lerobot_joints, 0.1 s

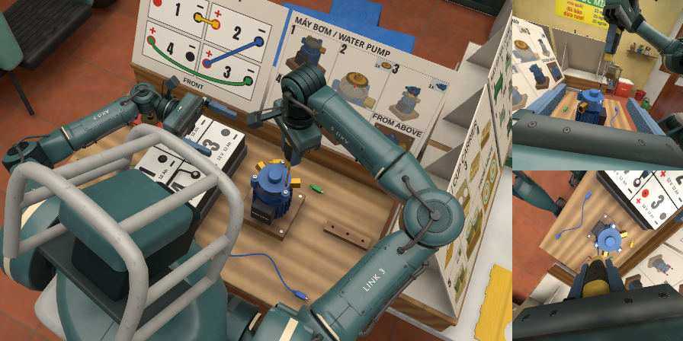R joints 113 23 -93 93 -69 95 105, 441 -59 329, -1 0 -100, 58 81 0, 29. L joints 38 50 -42 92 -32 63 -85, 465 129 243, 0 -100 -1, -100 0 1, 110. Torso joints 357. Base. Camera -98 -231 1163, 48 22 -85, 47 -88 3
{"right_j1.pos": 112.7, "right_j2.pos": 23.3, "right_j3.pos": -93.0, "right_j4.pos": 92.5, "right_j5.pos": -68.5, "right_j6.pos": 94.9, "right_j7.pos": 105.3, "right_grip.pos": 26, "left_j1.pos": 37.9, "left_j2.pos": 50.2, "left_j3.pos": -42.3, "left_j4.pos": 91.8, "left_j5.pos": -32.4, "left_j6.pos": 63.0, "left_j7.pos": -85.4, "left_grip.pos": 100, "t1.pos": 356.8, "forward.pos": 0.0, "left.pos": 0.0, "turn_left.pos": 0.0}

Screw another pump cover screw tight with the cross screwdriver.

{"right_j1.pos": 112.0, "right_j2.pos": 23.4, "right_j3.pos": -91.7, "right_j4.pos": 92.4, "right_j5.pos": -69.3, "right_j6.pos": 95.5, "right_j7.pos": 96.3, "right_grip.pos": 0, "left_j1.pos": 37.9, "left_j2.pos": 50.2, "left_j3.pos": -42.3, "left_j4.pos": 91.8, "left_j5.pos": -32.4, "left_j6.pos": 63.0, "left_j7.pos": -85.4, "left_grip.pos": 100, "t1.pos": 356.8, "forward.pos": 0.0, "left.pos": 0.0, "turn_left.pos": 0.0}
